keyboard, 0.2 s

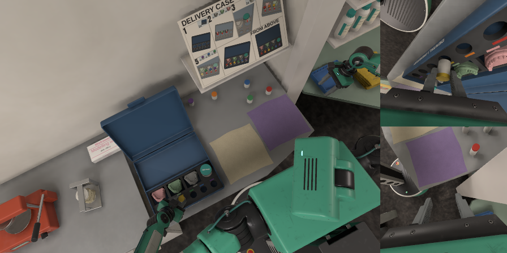R 463 1174 633, -41 91 -12, -27 0 96, 52. L -224 1294 153, 29 81 51, -87 0 49, 29. Base. Camera 1365, -13 92 37, 99 14 0

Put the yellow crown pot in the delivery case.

L> f5 x5
